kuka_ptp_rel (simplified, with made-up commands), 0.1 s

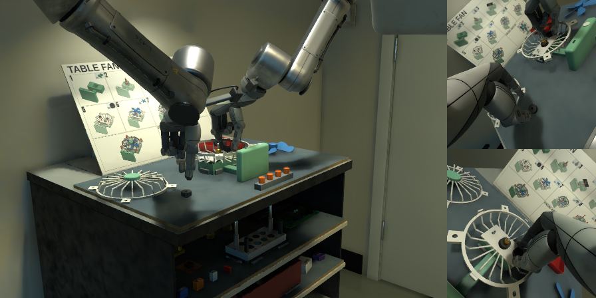R joints 81 37 -124 98 13 -37 116, 633 -62 62, -1 1 -100, 94 35 0, 7, tips 16 32 134, 17 63 135, 7 47 77, -11 44 69. L joints 69 53 -120 120 0 -53 113, 519 146 68, 0 0 -100, -95 30 0, 19, tips 14 -26 134, 16 -75 135, 7 -46 80, -11 -44 71. Torso joints 836. Camera -245 675 346, 75 -62 -25, -64 -77 -2

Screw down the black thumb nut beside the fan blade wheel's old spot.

R: PTP_REL {A1 -0.27, A2 -2.59, A3 2.10, A4 0.24, A5 7.24, A6 -9.53, A7 6.41}
R: GRIP(0.0)
R: SET_ring({ring_x 0.0, ring_y 0.0, ring_z -1.3})
L: PTP_REL {A1 -0.02, A2 -0.03, A3 0.01, A4 -0.06, A5 0.00, A6 0.02, A7 0.00}
L: GRIP(18.7)
